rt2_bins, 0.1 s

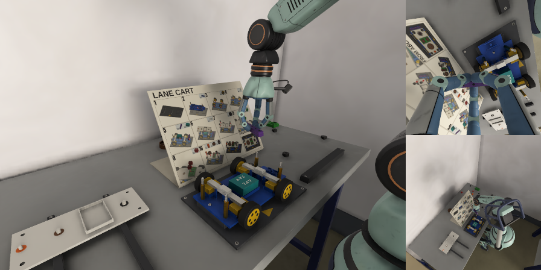R 325 -8 160, 2 3 -100, -50 86 2, 11, tips 0 -12 144, 8 -1 141, -17 11 147. Base. Camera -20 489 360, 71 -60 -37, -64 -77 0

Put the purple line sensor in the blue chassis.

0 128 128 128 128 128 128 255 128 128 128 127 128 128 128 128 128 128 128 128
